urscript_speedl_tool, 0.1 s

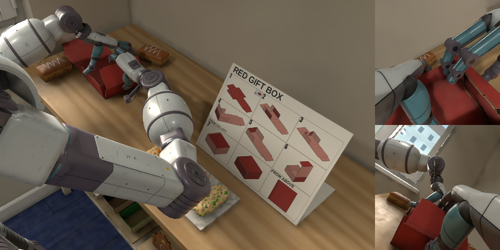R -256 843 1188, -41 70 58, -40 -71 58, 88, tips 21 3 153, 30 112 155, 6 112 154. L -305 881 1272, 6 98 -17, -81 -5 -58, 119, tips 22 44 131, 30 -160 130, 6 -161 131. Base. Camera 938, 0 68 73, 100 0 0

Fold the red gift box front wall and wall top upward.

speedl(in_tool([0.000, 0.024, 0.008, -0.06, 0.00, -0.01]), a=5) # right
rq_move(72) # right
set_thumb([-0.005, 0.010, -0.003]) # right
set_index([0.000, 0.000, 0.000]) # right
set_middle([0.000, 0.000, 0.000]) # right
speedl(in_tool([0.000, 0.000, 0.000, 0.00, 0.00, 0.00]), a=5) # left
rq_move(0) # left
set_thumb([0.000, 0.000, 0.000]) # left
set_index([0.000, 0.000, 0.000]) # left
set_middle([0.000, 0.000, 0.000]) # left
set_base([0.000, 0.000, 0.00])
